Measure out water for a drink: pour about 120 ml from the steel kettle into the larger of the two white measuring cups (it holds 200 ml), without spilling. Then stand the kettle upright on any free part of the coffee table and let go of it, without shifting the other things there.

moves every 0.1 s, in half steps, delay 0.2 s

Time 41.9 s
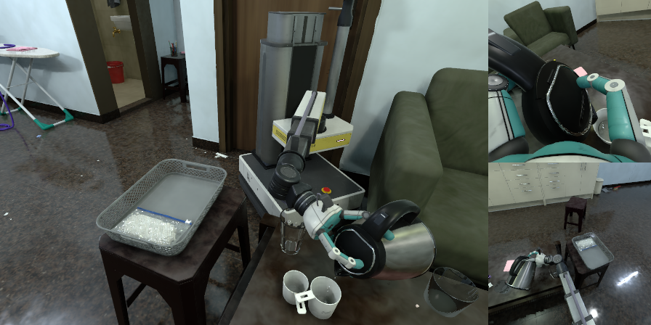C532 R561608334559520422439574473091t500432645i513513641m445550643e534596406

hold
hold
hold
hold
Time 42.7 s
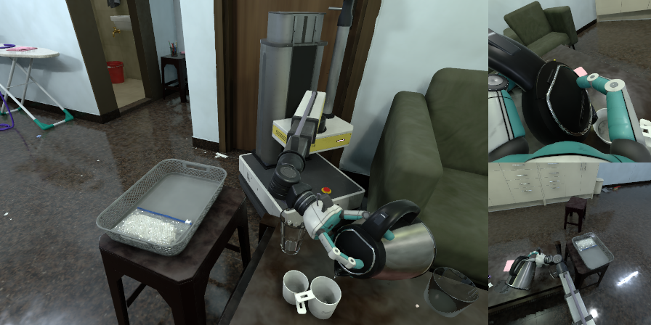C532 R561608334559520422439574473091t500432645i513513641m445550643e534596406

hold
hold
hold
hold
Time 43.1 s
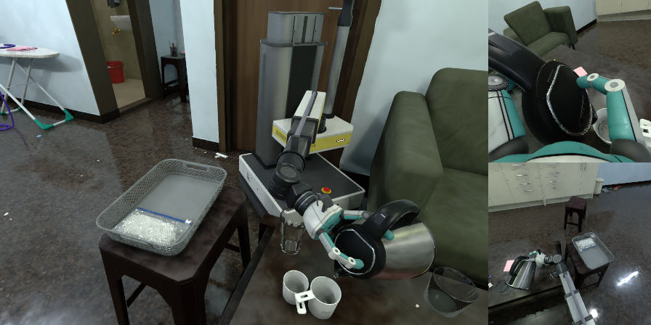C532 R561608334559520422439574473091t500432645i513513641m445550643e534596406

hold
hold
hold
hold
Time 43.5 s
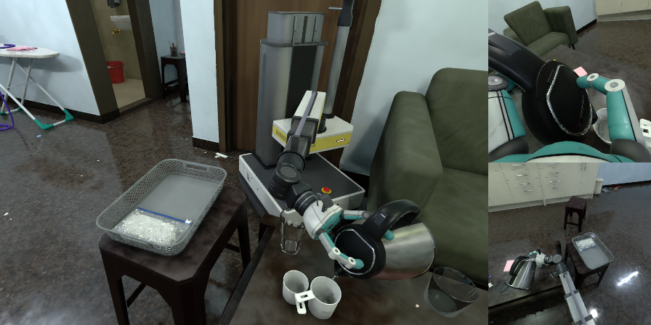C532 R561608334559520422439574473091t500432645i513513641m445550643e534596406

hold
hold
hold
R500496502508500491500
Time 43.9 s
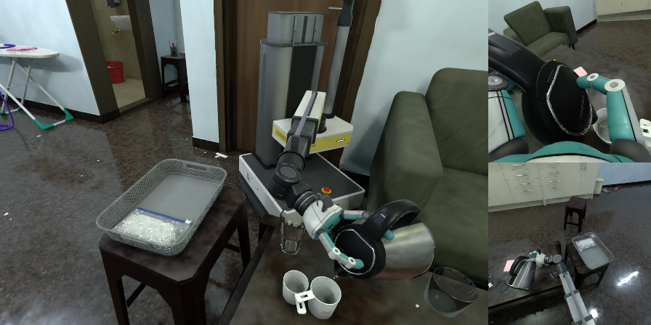C532 R561608334559520422439574473091t500432645i513513641m445550643e534596406

R500496502508500489500
hold
R498498502506500489500
R498498502507500487500
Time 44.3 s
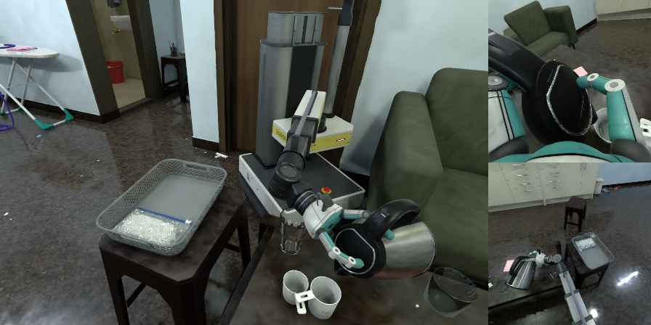C532 R561608334559520422440575474091t500432645i513513641m445550643e534595406

R498498500509500487500
R498498500509500487500
hold
R498494502509500487500
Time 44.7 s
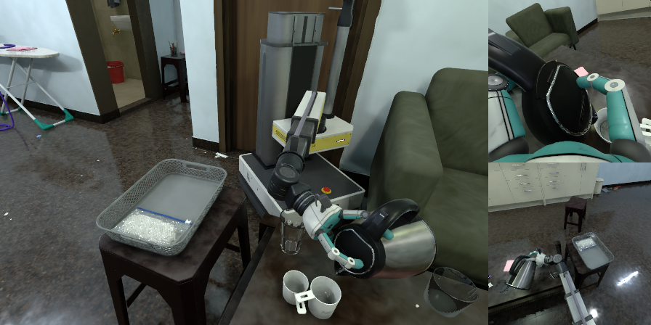C532 R561608334560519422441577474091t500432645i513513641m445550643e534596406

R500494502509500487500
R500494502509500487500
R500496502509500487500
R498496500
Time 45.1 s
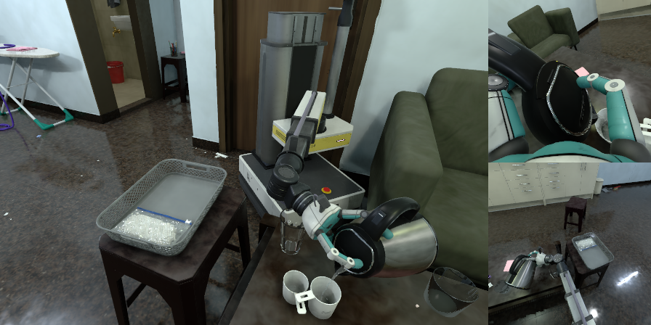C532 R561607334560519422443578475091t500433645i513513641m445550643e533596405

R498496500508500489500
R498496500508500489500
R500496502508500489500
hold
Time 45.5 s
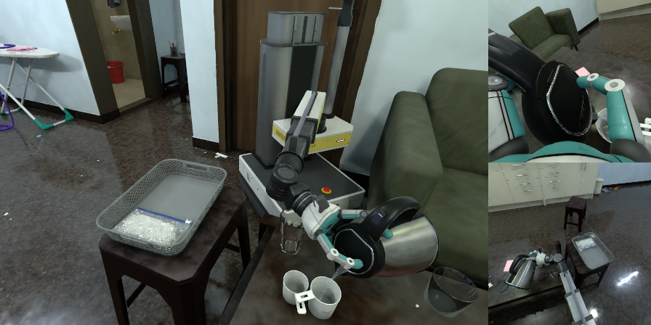C532 R560607334561518423445580476091t500433645i513513641m445550643e533596405

hold
hold
hold
hold
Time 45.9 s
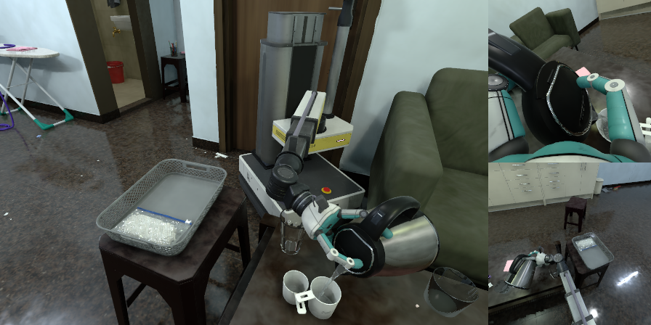C532 R560607334561518423446580476091t500433645i513513641m445550643e533596405

hold
hold
hold
hold
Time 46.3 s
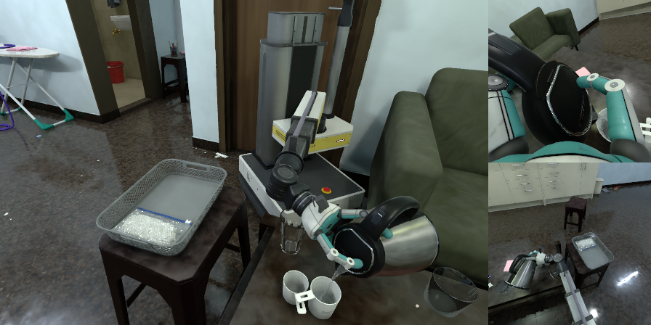C532 R560607334561518423446580476091t500433645i513513641m445550643e533596405

R498496500
hold
hold
hold
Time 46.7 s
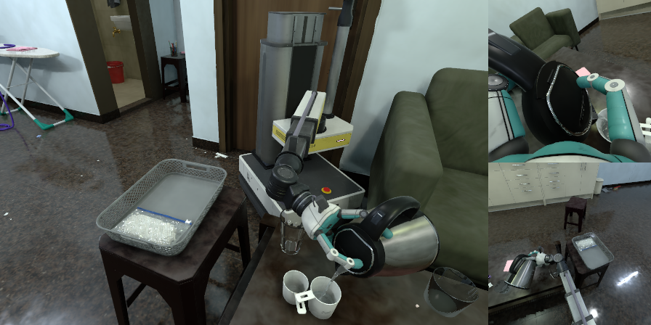C532 R560607334561518423446580476091t500433645i513513641m445550643e533596405

hold
R498498502
hold
hold
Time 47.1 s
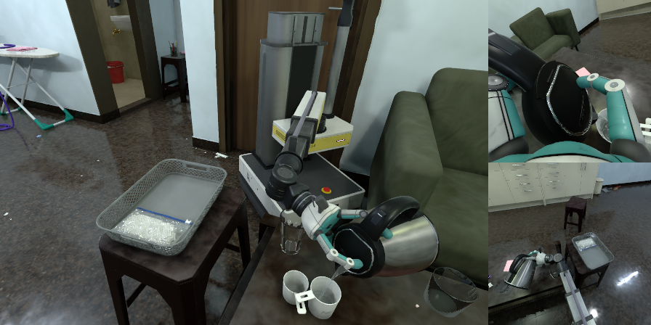C532 R560607334561518423446580476091t500433645i513513641m445550643e533596405

hold
hold
hold
hold
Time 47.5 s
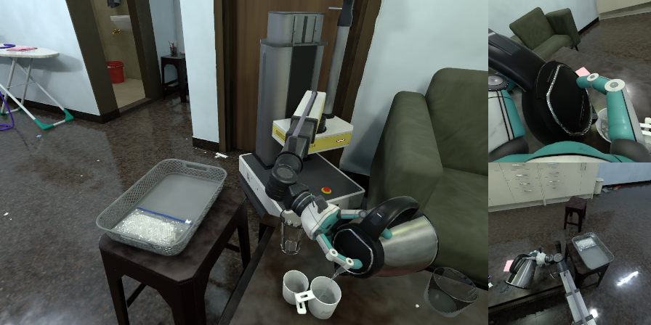C532 R560607334561518423446580476091t500433645i513513641m445550643e532596405

hold
R498496502
hold
hold
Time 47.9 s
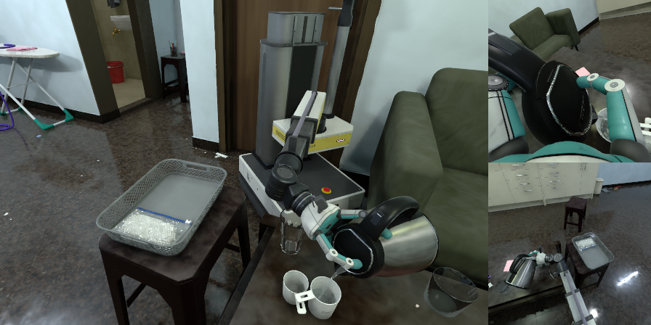C532 R560607334561518423446580476091t500433645i513513641m445550643e532596405

R500498500
hold
hold
R502498502505500495500
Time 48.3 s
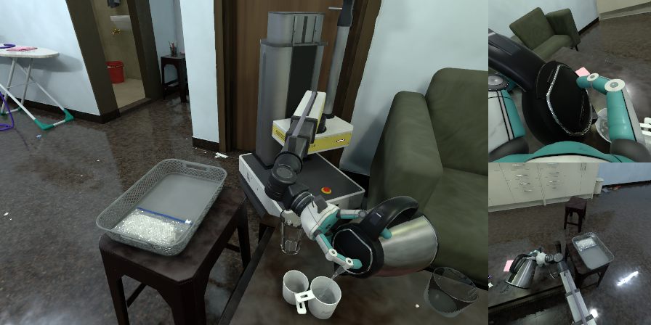C532 R560607334561518423446580476091t500433645i513513641m445550643e532596405

R503500505502500500500
R505502505501500504500
R507504506498500508500
R507504506498500508500
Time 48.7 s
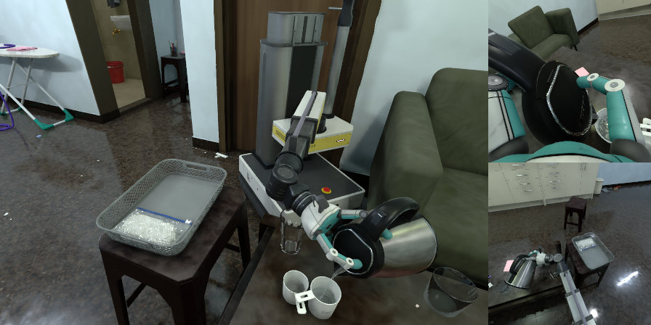C532 R560607334560518422444579475091t500433645i513513641m445550643e533596405

R507506506498500508500
R507504506499500506500
R505504503500500502500
R502502502502500498500
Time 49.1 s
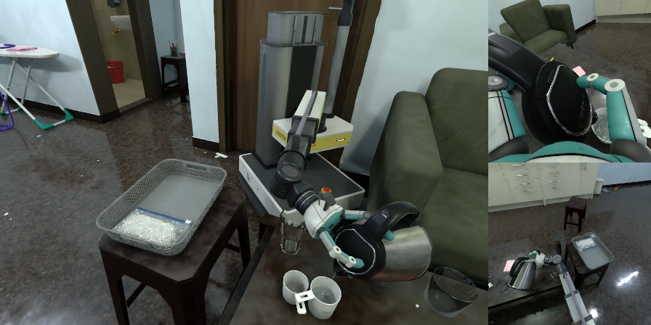C532 R561608334558521421435571471091t500433645i513513641m445550643e535595406

R500500502
hold
hold
hold
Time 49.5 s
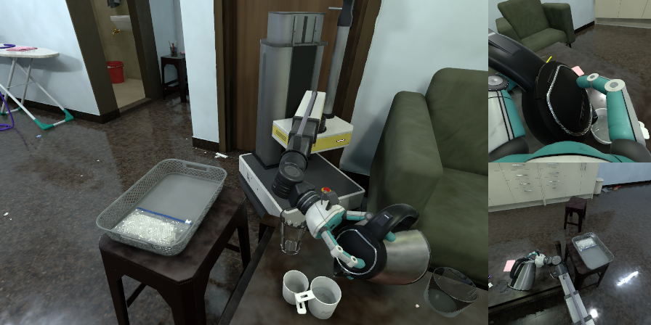C532 R562609335557522421432566469091t500433645i513513641m445550643e536596407

hold
hold
hold
hold
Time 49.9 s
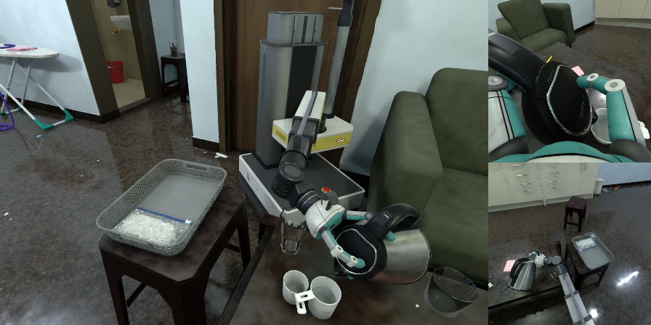C532 R562609335557522421432567469091t500433645i513513641m445550643e536596407

hold
hold
hold
hold
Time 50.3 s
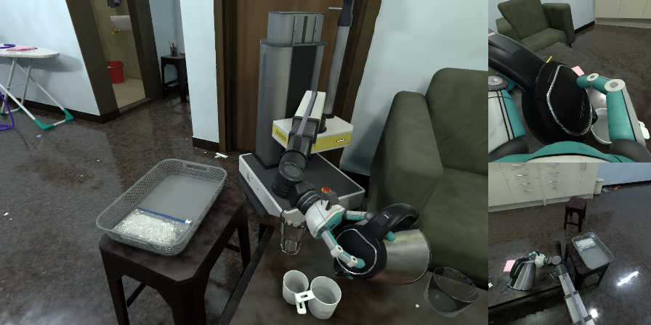C532 R562609335557522421432567469091t500433645i513513641m445550643e536596407

hold
hold
hold
hold
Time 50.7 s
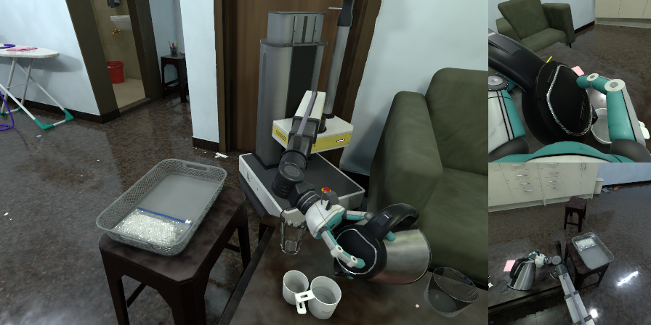C532 R562609335557522421432567469091t500433645i513513641m445550643e536596407

hold
hold
hold
hold
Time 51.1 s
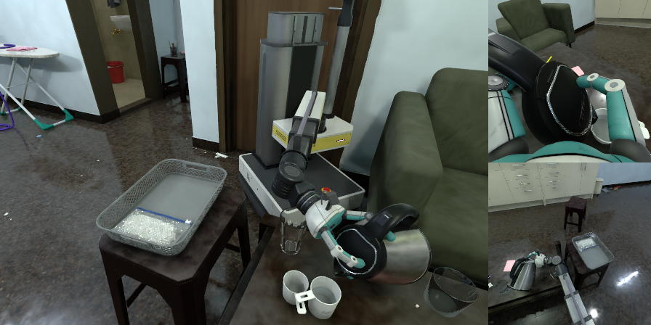C532 R562609335557522421432567469091t500433645i513513641m445550643e536596407

hold
hold
hold
hold
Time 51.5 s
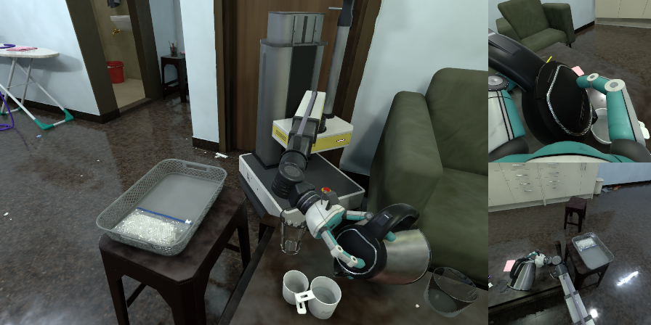C532 R562609335557522421432567469091t500433645i513513641m445550643e536596407

hold
hold
hold
hold
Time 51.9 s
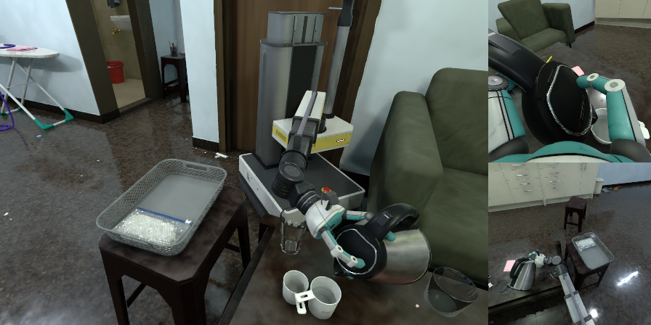C532 R562609335557522421432567469091t500433645i513513641m445550643e536596407

R498496500508500489500
R494496499511500486500
R492494498512500482500t500543496i479482485m544456494
R493494496514500480500
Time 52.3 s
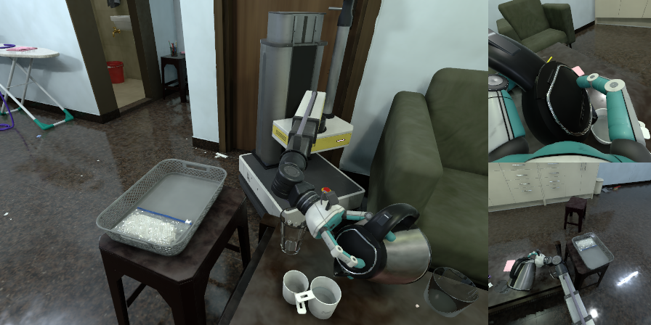C532 R562609335557521421433567469091t500433645i513513641m445550643e536596407

R493492496515500478500
R491492496513500478500
R490494498512500480500
R492494498510500482500
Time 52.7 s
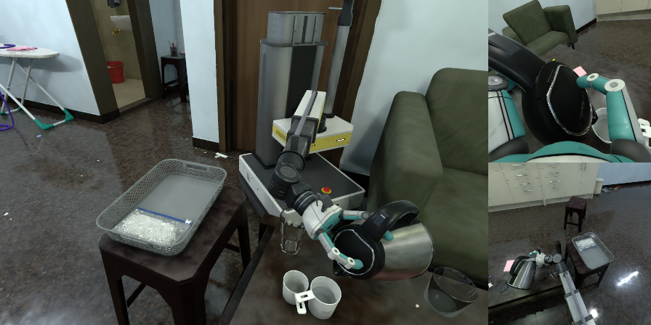C532 R560608334559520422439575473090t500433645i513513641m445550643e534595406

R496496499509500486500
R498496500509500487500
R498496500509500487500
R498496502509500486500
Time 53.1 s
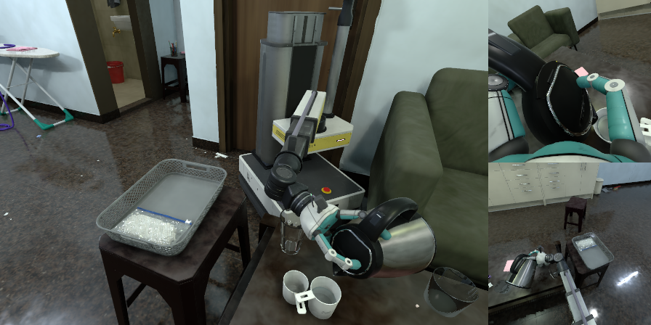C532 R559607333560519423444579476090t500433645i513513641m445550643e532595404

R498496502
R498496500507500487500
hold
hold
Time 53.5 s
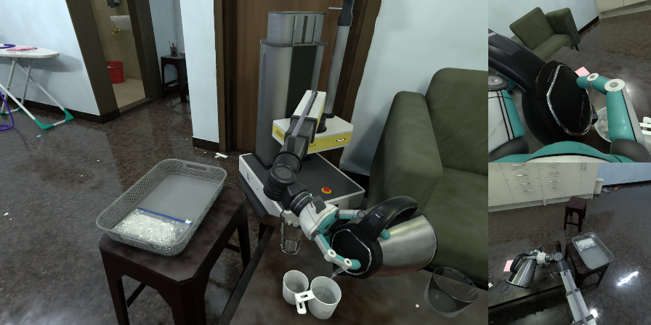C532 R559607333561518423446581477090t500433645i513513641m446550643e531595404

hold
hold
hold
hold
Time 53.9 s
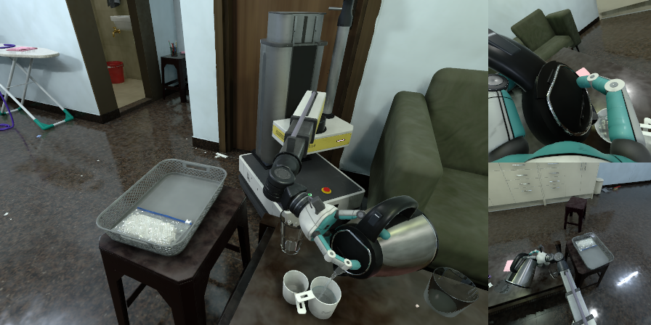C532 R559606333561517423448582477090t500433645i513513641m446550643e531596404

R500498502
hold
hold
hold
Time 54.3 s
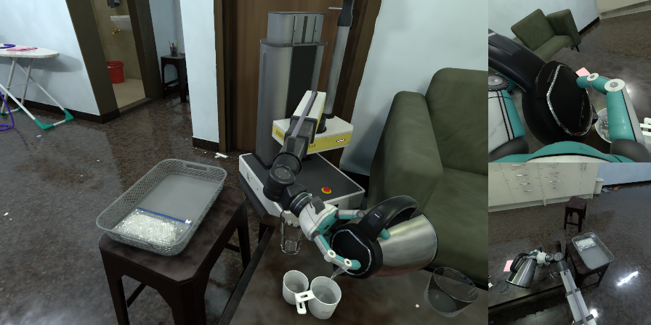C532 R559606333561517423448582477090t500433645i513513641m446550643e531596404

hold
hold
R502500502505500497500
R505502505502500502500
